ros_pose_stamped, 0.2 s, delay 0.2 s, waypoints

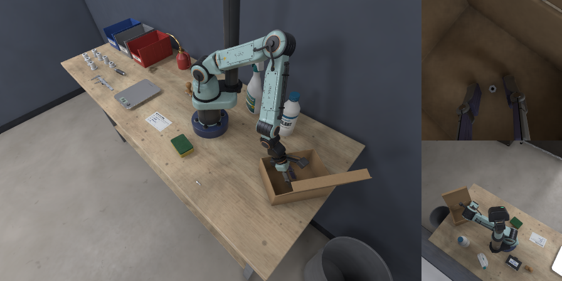R 306 300 26, 24 46 -85, 89 -45 0, 27. Camera 666 73 701, -63 -8 -77, -3 100 -8
pose: {position: {x: 0.3061, y: 0.2998, z: 0.0260}, orientation: {x: -0.821, y: -0.504, z: -0.231, w: 0.140}}
gripper: {position: 0.0271}

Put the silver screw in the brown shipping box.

pose: {position: {x: 0.3070, y: 0.2762, z: 0.0827}, orientation: {x: -0.824, y: -0.498, z: -0.230, w: 0.139}}
